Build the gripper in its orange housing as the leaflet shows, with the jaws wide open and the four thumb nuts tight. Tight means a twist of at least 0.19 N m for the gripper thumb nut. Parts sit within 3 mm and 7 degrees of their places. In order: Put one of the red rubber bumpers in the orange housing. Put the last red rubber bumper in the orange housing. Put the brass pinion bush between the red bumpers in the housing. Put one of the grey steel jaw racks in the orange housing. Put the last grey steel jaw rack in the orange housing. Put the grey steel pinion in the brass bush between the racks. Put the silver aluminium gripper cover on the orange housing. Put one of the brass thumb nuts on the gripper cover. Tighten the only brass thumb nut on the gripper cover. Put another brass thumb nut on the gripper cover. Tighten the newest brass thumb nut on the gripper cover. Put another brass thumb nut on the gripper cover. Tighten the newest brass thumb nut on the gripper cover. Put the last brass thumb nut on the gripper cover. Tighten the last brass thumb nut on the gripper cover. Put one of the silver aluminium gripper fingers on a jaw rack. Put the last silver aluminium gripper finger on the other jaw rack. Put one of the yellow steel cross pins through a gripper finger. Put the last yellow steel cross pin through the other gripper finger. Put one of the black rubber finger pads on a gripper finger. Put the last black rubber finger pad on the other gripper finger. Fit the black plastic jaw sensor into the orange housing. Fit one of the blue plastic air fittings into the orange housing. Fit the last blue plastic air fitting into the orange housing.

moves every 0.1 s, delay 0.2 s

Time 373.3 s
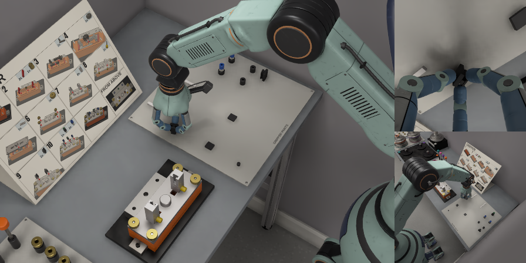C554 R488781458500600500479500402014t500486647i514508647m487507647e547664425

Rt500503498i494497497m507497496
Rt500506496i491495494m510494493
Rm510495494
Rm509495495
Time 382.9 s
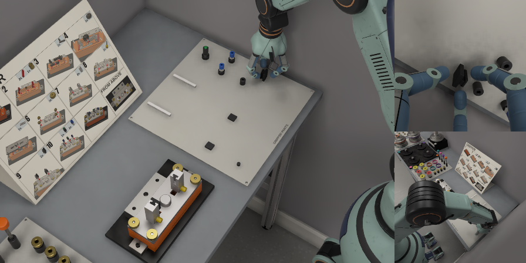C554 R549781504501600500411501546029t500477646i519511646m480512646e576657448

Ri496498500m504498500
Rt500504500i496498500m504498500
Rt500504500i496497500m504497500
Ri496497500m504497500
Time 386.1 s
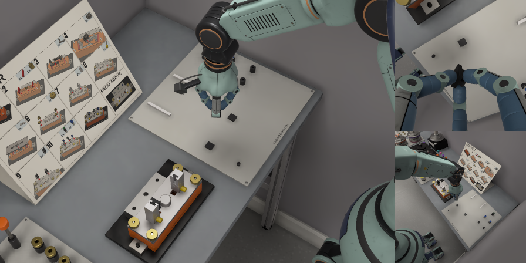C554 R510747440502600501514499599011t500486645i512506646m488506646e574636408

R467499446499519501500
R469501450499516501500
R473504457499513500500
R482510471499509500500
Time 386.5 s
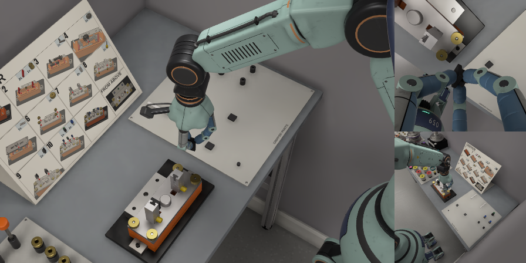C554 R496747417501600501543499590011t500486645i512506646m488506646e567639401

R491514486499505501500
R497510496
hold
Ri490497495m510498496
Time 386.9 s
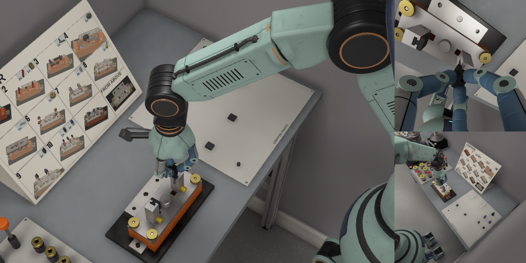C554 R490751406501600500553499585011t500486645i512506646m488506646e562642399

hold
hold
R500503500504501498500
R500505500507501497500
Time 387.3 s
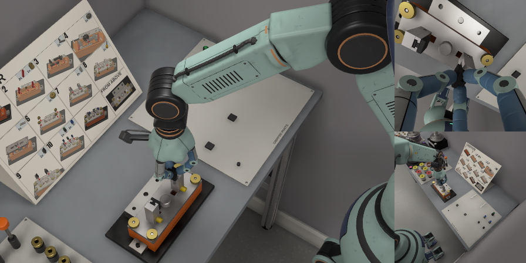C554 R489751406501600500553500585011t500486645i512506646m488507646e562642399

R500503500505500498500
R500501500
hold
R500500500
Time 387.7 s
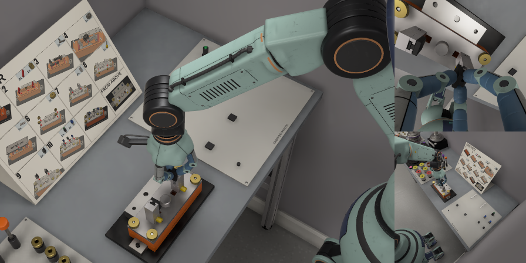C554 R490752407504600506553493584011t500486645i512506646m488507646e560643398

hold
R500500500501501499500
R500500500502502499500
R500502499
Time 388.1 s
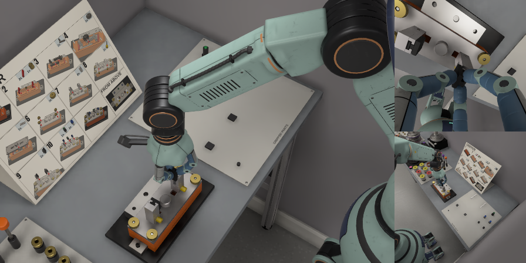C554 R490752407504600506554492584011t500486645i512506646m488507646e560643398

R500504499
R500505500
R500506501
R500506501
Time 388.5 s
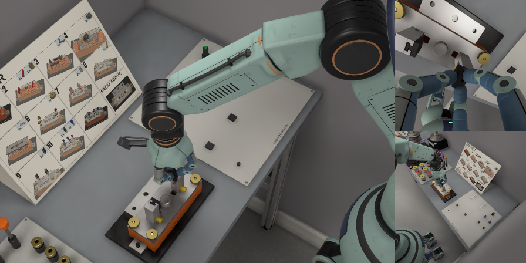C554 R490754406505600508555491583011t500486645i512506646m488507646e559643397

R500506500
R500506500
R500505500
R500503500
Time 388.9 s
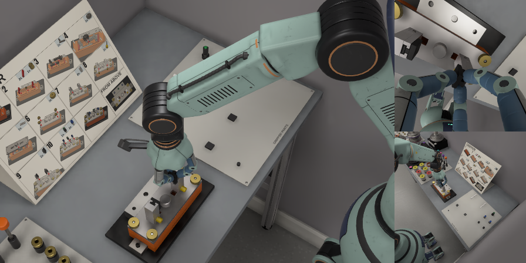C554 R490756407505600508555491583011t500486645i512506646m488507646e558644398

Rt500503499i489498495m509496496
hold
hold
Rt500502499i495498498m505499498
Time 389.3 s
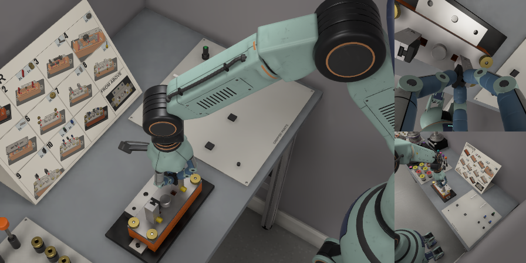C554 R490757407505600508555491583011t500486645i511506646m488507647e557644398

Rt500500499i500499500m501500500
Rt500498500i502501500m498501500
Rt500496500i503502500m497502500
Rt500493500i507505499m493504499
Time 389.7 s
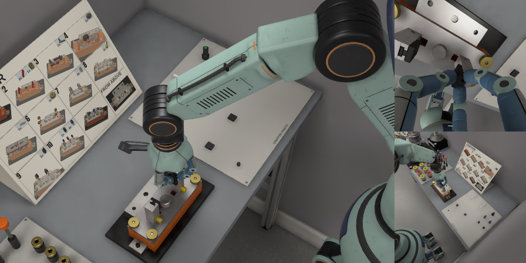C554 R490757407505600508555491583013t500485645i513506647m487507647e557644398

Rt500495501m494504500
Rt500496501m496503500
hold
hold
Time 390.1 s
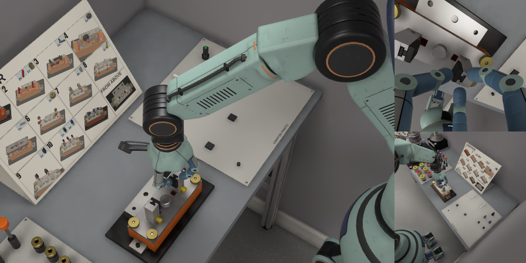C554 R490757407505600508555491583025t500480646i518510646m481510646e557644398

hold
R500492501500501500500
R501485504
R504484518500503500500
R506488534499505500500
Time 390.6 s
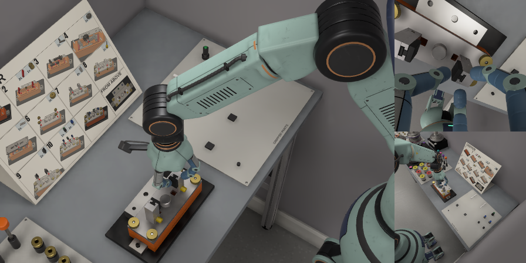C554 R489755407505600508556491583029t500478646i520511646m480511647e559643398

R508494549499506501500
R509499558500507501500
R510501560500508501500
R510502560500509501500
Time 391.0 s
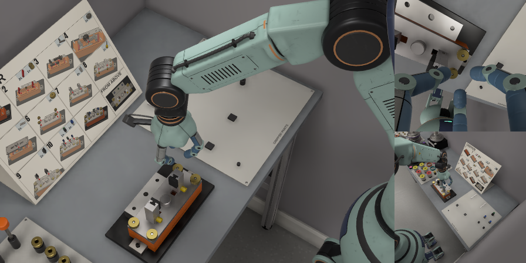C554 R492751423504600506562492578029t500478646i520512646m480511647e562642405

R510502561500510501500
R510501562500510501500
R510502561500510501500
R510502561500511501500
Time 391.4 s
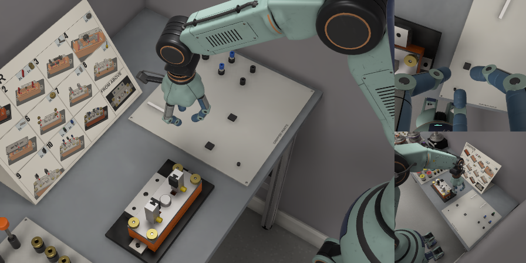C554 R497751449503600505572494569029t500478646i520512646m480511647e562646416

R510502560500511501500
R510501560500511501500
R511501560500511501500
R510502560500511501500
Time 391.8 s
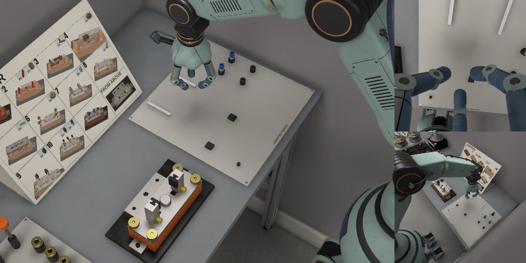C554 R501752476503600503583496556029t500478646i520512646m480511647e561652428

R510503560500510501500
R510505559500510501500
R510513557500510501500
R509523552500510501500
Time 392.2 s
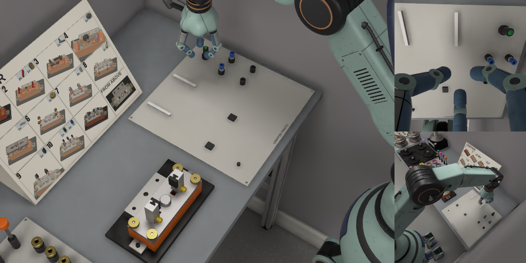C554 R505753502502600501591498542029t500478646i520512646m480511647e560665443

R506534538500509501500
R503541524500507501500
R501535511500504501500
R500524504501502500500
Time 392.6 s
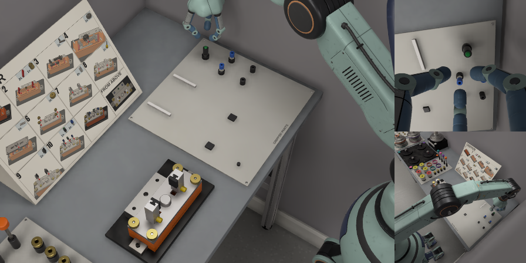C554 R509764522501600499596499529029t500478646i520512646m480511647e559683456

R500512501501501500500
hold
hold
hold
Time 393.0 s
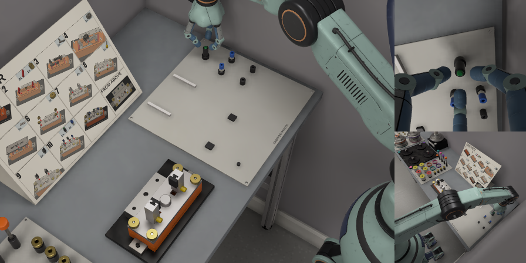C554 R509773524500600500597500526029t500478646i520512646m480511647e559687457

R500506500
R500512500
R500514500
R500512500
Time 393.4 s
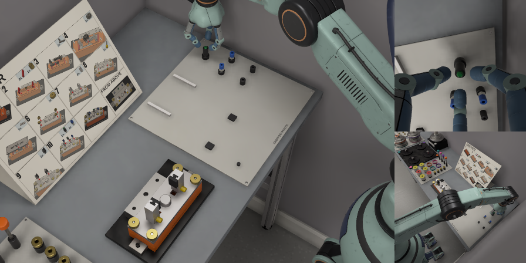C554 R509775524500600500597500526029t500478646i520512646m480511647e558688457

R500508500
hold
hold
hold
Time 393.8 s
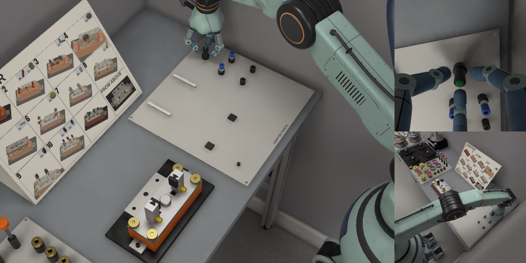C554 R509779524500600500597500526029t500478646i520512646m480511647e558689458

Rt500504500i497498500m504498500
hold
Rt500504500i497498500m505498500
Rt500504500i497498500m505497500
Rt500504500i497498500m505497500
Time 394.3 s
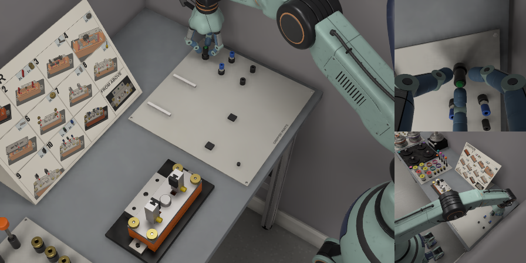C554 R509779524500600500597500526022t500482646i517510646m484509647e558689458

Rt500504500i496498500m505497500
Rt500504500i496498500m505497499
Rt500502500i496498500m501499499
Rt500502499i498499499m504498498
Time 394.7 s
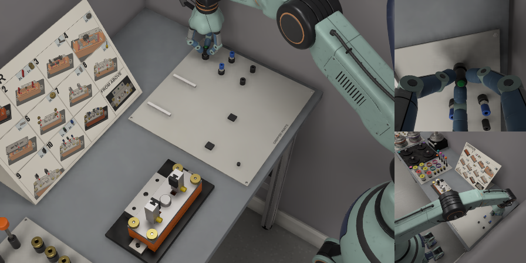C554 R509779524500600500597500526013t500486647i514508647m488507647e558689458

Rt500505497i494496496m508495496
Ri495497497m507496497
Rt500504498
hold
hold
